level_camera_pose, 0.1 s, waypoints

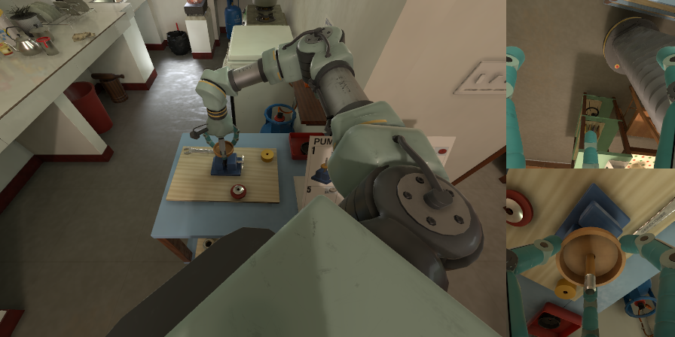R -107 535 501, 0 100 0, -15 0 99, 68, tips 0 -42 145, 37 21 145, -37 21 145. L -434 237 69, 0 100 0, 75 0 66, 142, tips 0 82 147, 71 -41 147, -71 -41 147. Base. Head -41 53. Camera 665, 0 80 60, 100 0 0
R473634375500600500485500599068t500500500i500500500m500500500 L392559267500600500575500566142t500500500i500500500m500500500 B500500500 E500500

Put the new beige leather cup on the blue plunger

R473634375499600500486500599055t500509499i489493498m512494498
